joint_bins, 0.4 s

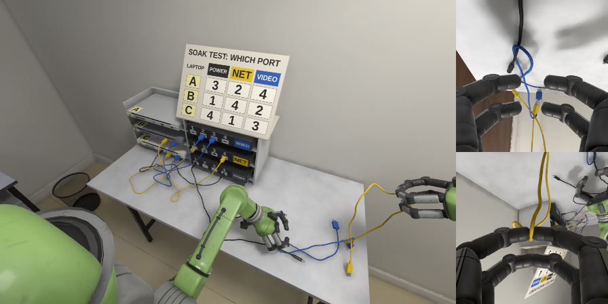R joints 27 7 76 46 114 -146 -89, 581 -237 1117, 38 67 -64, -87 50 0, 0, tips 18 -8 131, 18 7 131, -18 5 131, -18 -5 131. L joints -5 -19 47 80 76 -109 -119, 485 -5 864, 19 -68 -71, 97 26 0, 24, tips 19 20 130, 18 -20 131, -18 -20 131, -18 19 131. Torso joints 686. Base. Head 25 41. Camera 110 34 1541, 68 32 -66, 42 -91 0

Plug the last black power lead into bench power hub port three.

128 128 128 128 128 128 128 0 128 128 128 128 128 128 128 128 128 128 128 128 125 132 117 124 121 142 115 49 128 128 128 128 128 128 128 128 128 128 128 128 128 128 128 128 128 128
